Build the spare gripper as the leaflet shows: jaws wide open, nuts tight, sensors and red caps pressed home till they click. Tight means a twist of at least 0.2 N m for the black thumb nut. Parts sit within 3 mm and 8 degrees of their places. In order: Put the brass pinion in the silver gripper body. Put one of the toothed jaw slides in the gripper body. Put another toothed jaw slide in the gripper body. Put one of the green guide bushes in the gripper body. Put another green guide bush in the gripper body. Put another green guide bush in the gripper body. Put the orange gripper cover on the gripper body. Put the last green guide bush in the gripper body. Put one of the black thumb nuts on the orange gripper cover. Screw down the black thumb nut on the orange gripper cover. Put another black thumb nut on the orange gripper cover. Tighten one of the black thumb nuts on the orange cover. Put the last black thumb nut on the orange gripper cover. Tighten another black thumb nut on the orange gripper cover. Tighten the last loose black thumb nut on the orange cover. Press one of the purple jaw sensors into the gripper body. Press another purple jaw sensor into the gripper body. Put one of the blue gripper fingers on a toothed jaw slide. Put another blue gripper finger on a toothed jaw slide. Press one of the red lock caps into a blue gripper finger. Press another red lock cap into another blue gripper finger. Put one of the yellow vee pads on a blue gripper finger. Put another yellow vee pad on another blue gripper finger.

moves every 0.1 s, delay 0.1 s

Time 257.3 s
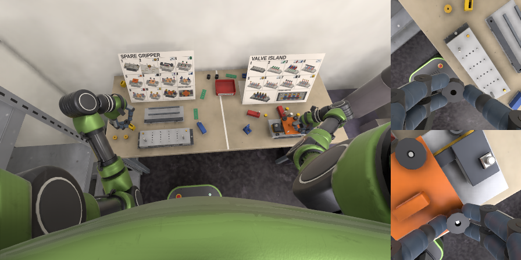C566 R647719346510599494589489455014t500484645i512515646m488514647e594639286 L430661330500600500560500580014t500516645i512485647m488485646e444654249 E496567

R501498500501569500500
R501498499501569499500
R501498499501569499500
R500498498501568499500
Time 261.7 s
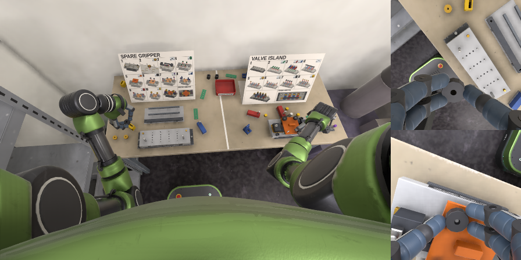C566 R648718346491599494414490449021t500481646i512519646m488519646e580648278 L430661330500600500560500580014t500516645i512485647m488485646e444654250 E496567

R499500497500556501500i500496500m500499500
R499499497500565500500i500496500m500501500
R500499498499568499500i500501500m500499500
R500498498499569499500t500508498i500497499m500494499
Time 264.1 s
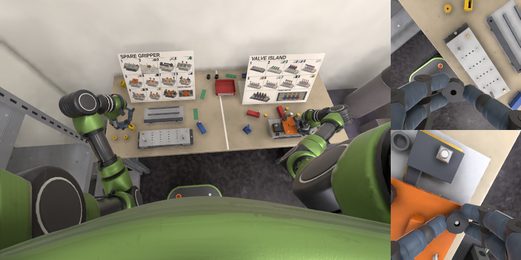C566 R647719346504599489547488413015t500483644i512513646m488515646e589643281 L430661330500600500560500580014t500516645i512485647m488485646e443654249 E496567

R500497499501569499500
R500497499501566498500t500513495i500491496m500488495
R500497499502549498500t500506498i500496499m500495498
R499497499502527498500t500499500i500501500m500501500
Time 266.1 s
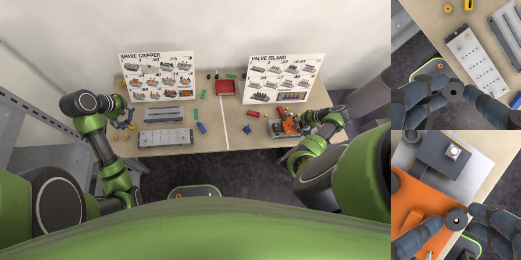C566 R647719346509599493573489433027t500477646i512522647m488522647e591642283 L430661330500600500560500580014t500516645i512485647m488485646e444654249 E496567

R498498498499431501500
R499498497499431500500
R499498497499431500500
R499498497499431501500
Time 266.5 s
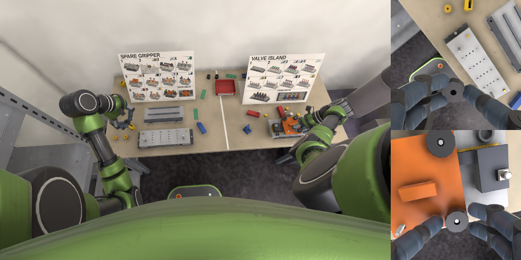C566 R647719346511599501599488509027t500477646i512522647m488522647e597636291 L430661330500600500560500580014t500516645i512485647m488485646e444654249 E496567

R499498498499431501500
R499498498499431500500
R500498498499431500500
R500498499500431500500
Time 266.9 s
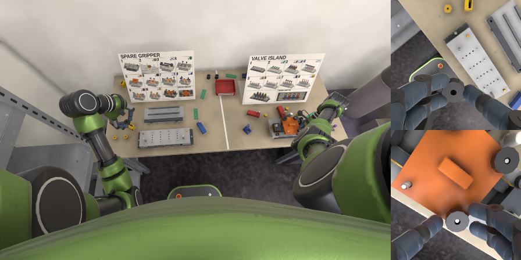C566 R647719345506599509559489580027t500477646i512522647m488522647e597633295 L430661330500600500560500580014t500516645i512485647m488485646e444654249 E496567

R501498499500431500500
R500499499500431499500
R500499499500431499500
R500499499500431499500
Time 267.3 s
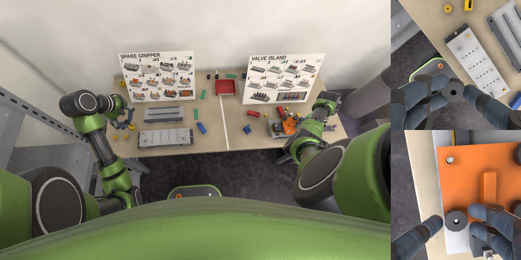C566 R648718346497599511481488597027t500477646i512522647m488522647e592637293 L430661330500600500560500580014t500516645i512485647m488485646e444654249 E496567

R500499499500431499500
R500499499500431499500
R499499500500431499500
R500499500501431499500
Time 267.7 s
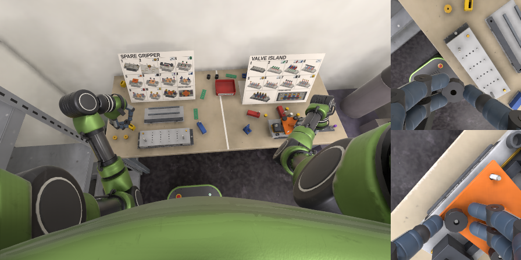C566 R648718346489599505415488551027t500477646i512522647m488522647e584643287 L430661330500600500560500580014t500516645i512485647m488485646e444654249 E496567

R499499500501432499500
R499499500501433499500
R500499501502447499500t500505500i500494500m500495500
R501500500502472499500
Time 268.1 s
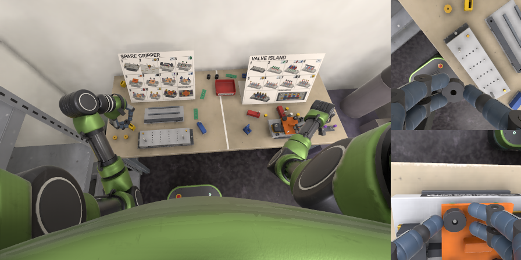C566 R648718346489599495408488462028t500477646i512522647m488522647e580647279 L430661330500600500560500580014t500516645i512485647m488485646e444654249 E496567

R500500499501503499500t500500499i500494500m500495500
R499500498500531500500t500498500i500494500m500495500
R499500497500550500500i500499500m500495500
R500499498500561500500m500495500
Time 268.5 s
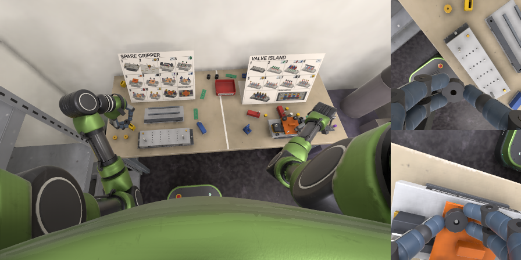C566 R648719346490599496409489461021t500478645i512516647m488517647e580647279 L430661330500600500560500580014t500516645i512485647m488485646e444654249 E496567

R500499498500567499500t500504499i500496499m500497499
R500498498500569499500t500511496i500491497m500494497
R500499498499569499500t500517493i500486494m500489494
R500498498499569500500t500517493m500487494
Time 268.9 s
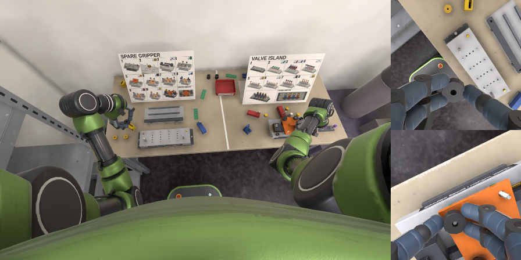C566 R648719346489599504407488536018t500479645i512513647m488515647e583645284 L430661330500600500560500580014t500516645i512485647m488485646e444654249 E496567

R500498498499569500500i500488495m500485494
R499497498500570500500t500515495
R499497498500570500500
R499497498499569501500
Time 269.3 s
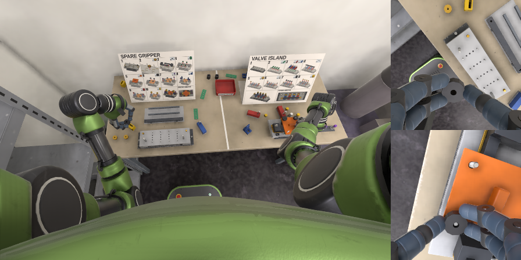C566 R647719345498599511475489596015t500481644i512512646m488515646e591637293 L430661330500600500560500580014t500516645i512485647m488485646e444654249 E496567

R499498498499569501500
R499498498500569501500
R498497498500570501500
R498497498501570501500
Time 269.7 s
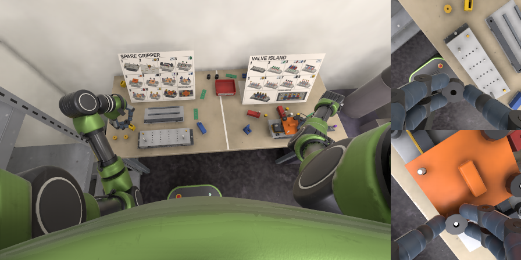C566 R647719346506599509545489589015t500481644i512512646m488515646e596633295 L430661330500600500560500580014t500516645i512485647m488485646e444654249 E496567

R498498498501570501500
R498498499501569501500
R498498499501569501500
R498498499501570501500
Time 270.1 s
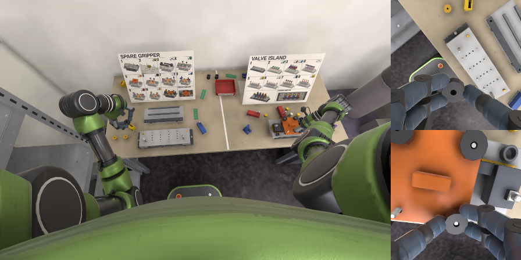C566 R647719346512599502596488526015t500482644i512512646m488515647e598634292 L430661330500600500560500580014t500516645i512485647m488485646e444654249 E496567

R498498499502570501500
R498498499502570500500
R498498499502570500500
R498498499502570500500
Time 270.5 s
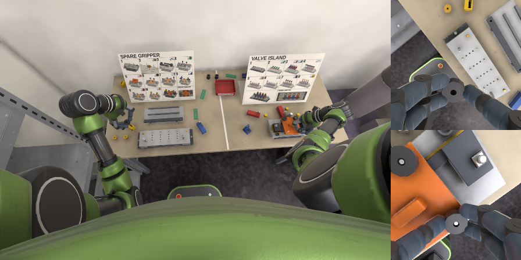C566 R647719346510599493584488446015t500481645i512512646m488515647e593640285 L430661330500600500560500580014t500516645i512485647m488485646e444654249 E496567

R498497499502557500500
R498497500502535500500
hold
hold
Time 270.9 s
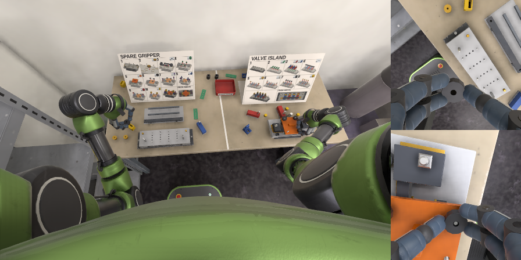C566 R647719346503599489530488405015t500481645i512512646m488515646e587645280 L430661330500600500560500580014t500516645i512485647m488485646e443654249 E496567

hold
hold
R498498499500523500500
R499498499500546500500
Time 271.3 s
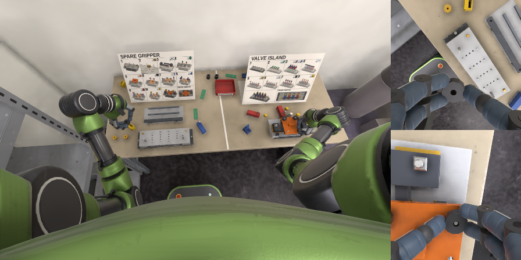C566 R647719346503599489526489404015t500481645i512512646m488515647e586645279 L430661330500600500560500580014t500516645i512485647m488485646e443654249 E496567

R499498499501562499500
R499498500501563499500t500512496i500491496m500488495
R499497500502547499500t500504499i500496499m500495499
R499497501501524499500t500499500i500501500m500501500
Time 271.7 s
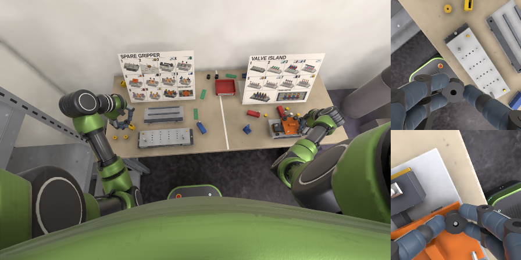C566 R648719346495599489466488407015t500481645i512512646m488515646e582647277 L430661330500600500560500580014t500516645i512485647m488485646e444654249 E496567

R498497501501490499500t500498500i500502500m500502500
R497497501500462499500t500497500i500503500m500503500
R497498500501443499500t500497500i500503500m500503500
R498498500501436500500m500503500
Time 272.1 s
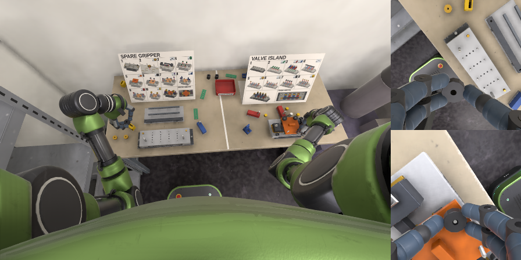C566 R648719346496599489464488408021t500478645i512515647m488517647e582647277 L430661330500600500560500580014t500516645i512485647m488485646e444654250 E496567

R499498500501434500500t500500499i500501499
R499498500501433501500t500502499
R499499499501433501500
R499499499501433501500t500502500
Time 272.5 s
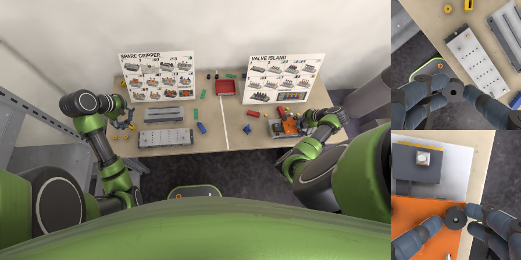C566 R647719346505599489540488409024t500477644i512517646m488520647e588645280 L430661330500600500560500580014t500516645i512485647m488485646e444654249 E496567

R498498499500433501500i500499500
R498498498500434501500i500499500m500501500
R498498498500434501500t500499501i500504501m500502500
R499498497500434500500i500504500
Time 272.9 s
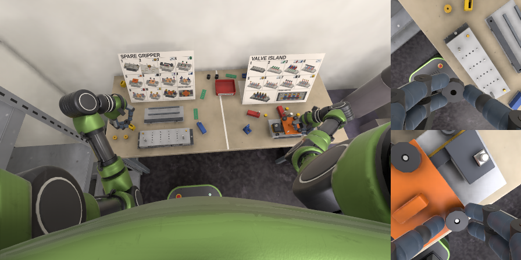C566 R647719346511599497596489476023t500479644i512518646m488520647e596637288 L430661330500600500560500580014t500516645i512485647m488485646e444654249 E496567

R499498498500433500500i500504500
R499498498499433500500i500502500
R499498498499434500500t500499500
R499499498499434500500
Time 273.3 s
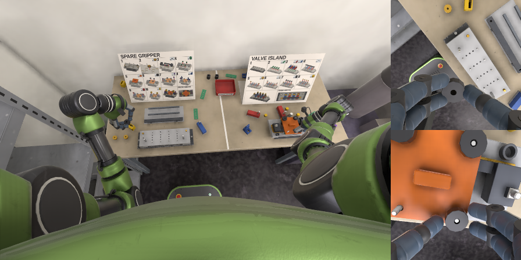C566 R647718346510599506584489553027t500478645i512522647m488522647e598633294 L430661330500600500560500580014t500516645i512485647m488485646e444654249 E496567

R500499498499434500500
R500499498499433500500
R500498498499433500500
R500498498499433500500
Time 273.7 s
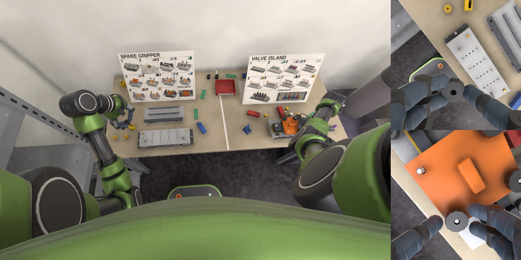C566 R648719345503599511530489595028t500477645i512522647m488522647e595634295 L430661330500600500560500580014t500516645i512485647m488485646e444654249 E496567

R500498499500434499500
R500499499500434499500
R500499500500433499500
R500499500500433499500
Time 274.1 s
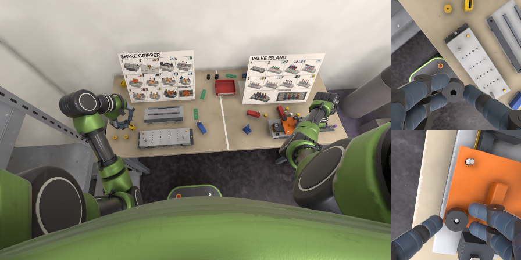C566 R648718345494599510452489587028t500477645i512522647m488522647e589640291 L430661330500600500560500580014t500516645i512485647m488485646e444654249 E496567

R500499500500434499500
R500499500500435499500t500502500i500497500m500497500
R500499499501454499500t500505500i500495500m500494500
R500500499501480499500i500495500
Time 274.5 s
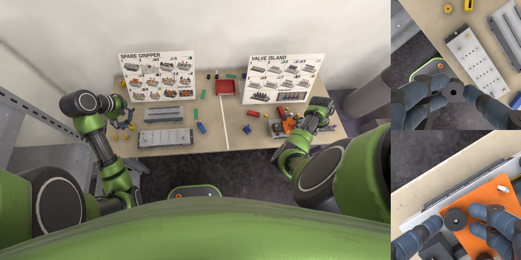C566 R648718346489599502404489526027t500477645i512522647m488521647e583645284 L430661330500600500560500580014t500516645i512485647m488485646e444654249 E496567

R499500498501510499500t500505500i500495500m500494500
R499500498500533500500t500502500i500495500m500494500
R499500498500549500500t500499500i500495500m500499500
R499500498500557500500t500505498i500497499m500495498
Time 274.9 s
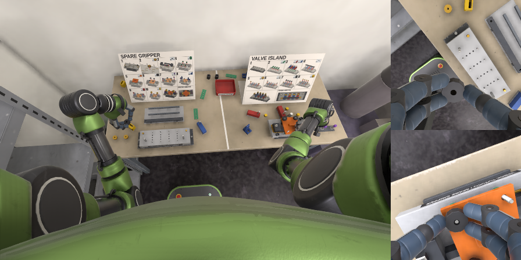C566 R648719346489599503405489530018t500481646i512516647m488516648e583644285 L430661330500600500560500580014t500516645i512485647m488485646e444654250 E496567

R499499498500560500500t500513495i500493497m500491496
R499499497500561500500t500519492i500489495m500487494
R498499497499561500500
R498498498499562500500i500489495m500487495
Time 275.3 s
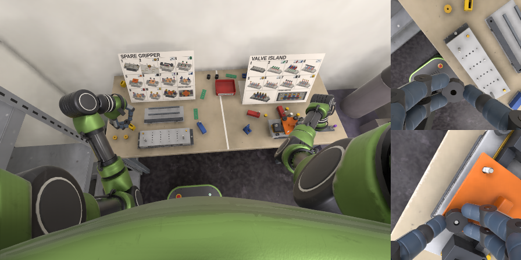C566 R648719346495599510449489585015t500483645i512515646m488515647e589640291 L430661330500600500560500580014t500516645i512485647m488485646e444654249 E496567

R498498499499562501500t500516494i500488495
R498498499500561501500
R498498499500561500500
R498498499500561500500
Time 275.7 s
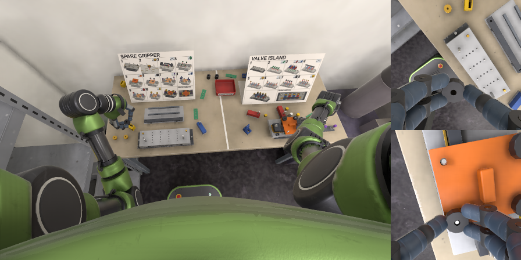C566 R647719345501599511511489599015t500483644i512514646m488515646e594635295 L430661330500600500560500580014t500516645i512485647m488485646e444654249 E496567

R498498499500561501500
R498498500500561501500
R498498500500562501500
R498498500500561500500
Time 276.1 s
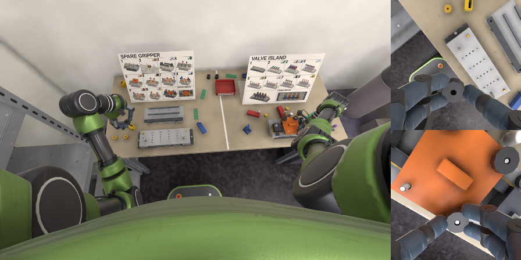C566 R647719346508599507575489566015t500483644i512514646m488515647e598633295 L430661330500600500560500580014t500516645i512485647m488485646e444654249 E496567

R498498499500545500500
R498498499501524501500
R499498498501509501500
R499498498
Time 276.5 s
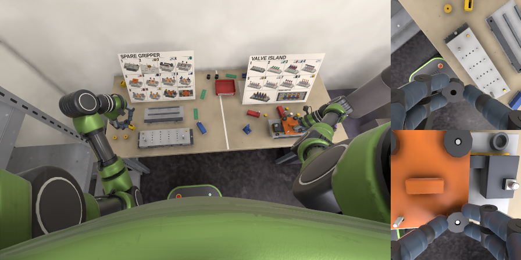C566 R647719346511599501598489515014t500483644i512515646m488515647e598635292 L430661330500600500560500580014t500516645i512485647m488485646e444654249 E496567

hold
R499498498500501499500t500517493i500487495m500484494
R499498499500515499500t500525487i500480491m500477489
R499498500500534500500t500528485i500478489m500475488
